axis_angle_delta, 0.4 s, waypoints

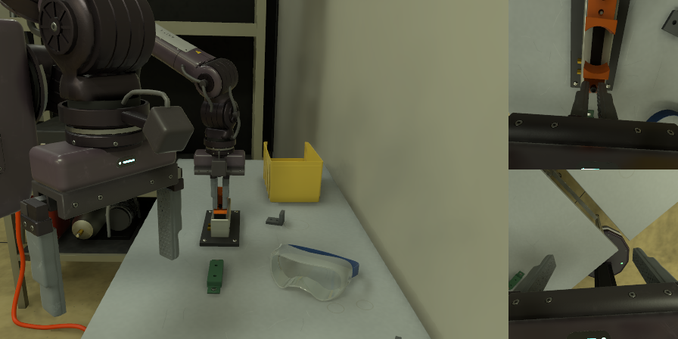R 441 48 254, 0 0 -100, 0 -100 0, 110. L 123 529 91, 0 0 -100, 77 64 0, 11. Base. Camera 751 -150 460, -59 75 -30, 78 62 2

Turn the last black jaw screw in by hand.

right position: 0.0 0.0 0.0; rotation: 0.72 -0.69 0.03 0.1
left position: 0.0 0.0 0.0; rotation: -0.71 0.71 0.00 0.1; gripper: 0.8
base: 0.0 0.0 0.0
